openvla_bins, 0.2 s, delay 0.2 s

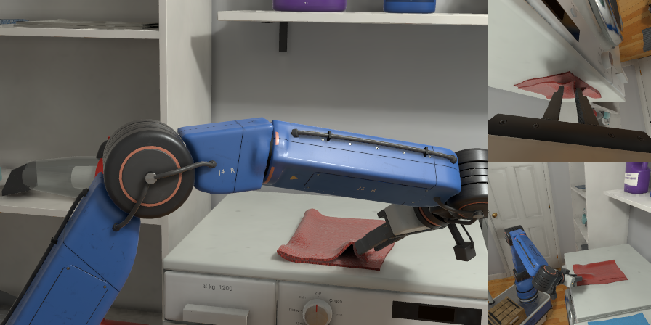R 227 148 1339, -44 42 80, -85 10 -52, 28. Camera 1319, 1 -98 -21

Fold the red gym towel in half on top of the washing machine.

133 115 117 128 128 128 68
